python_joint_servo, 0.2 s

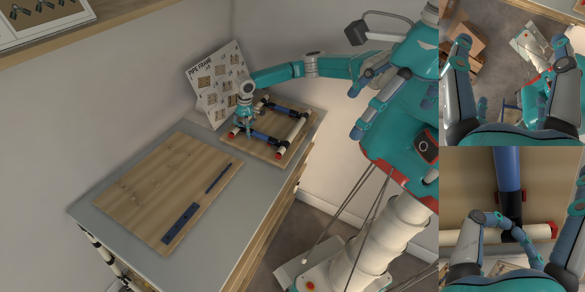R joints -17 66 9 89 70 -84 10, 252 -629 854, -4 6 -100, 94 -34 -5, 5, tips 0 -10 112, 96 0 108, 0 9 111, -96 0 108. L joints 132 19 -76 42 -57 115 -31, 417 -17 1390, 0 0 -100, 0 -100 0, 126, tips 0 73 123, 73 0 123, 0 -73 123, -73 0 123. Torso joints 524. Base. Camera 770 129 1616, -33 -64 -70, -89 45 0
right.servo_j([-0.294, 1.147, 0.162, 1.560, 1.230, -1.472, 0.181])
right.gripper.move(0.005)
right.move_thumb(0.000, -0.010, 0.112)
right.move_index(0.096, 0.000, 0.108)
right.move_middle(0.000, 0.009, 0.111)
right.move_ring(-0.096, 0.000, 0.108)
left.servo_j([2.302, 0.325, -1.327, 0.726, -0.989, 2.000, -0.534])
left.gripper.move(0.126)
left.move_thumb(0.000, 0.073, 0.123)
left.move_index(0.073, 0.000, 0.123)
left.move_middle(0.000, -0.073, 0.123)
left.move_ring(-0.073, 0.000, 0.123)
torso.move(0.524)
base.move(0.000, 0.000, 0.000)

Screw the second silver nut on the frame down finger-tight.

right.servo_j([-0.303, 1.173, 0.154, 1.571, 1.252, -1.462, 0.003])
right.gripper.move(0.007)
right.move_thumb(0.000, -0.010, 0.113)
right.move_middle(0.000, 0.010, 0.112)
right.move_ring(-0.096, 0.000, 0.109)
left.servo_j([2.303, 0.325, -1.327, 0.727, -0.989, 2.000, -0.533])
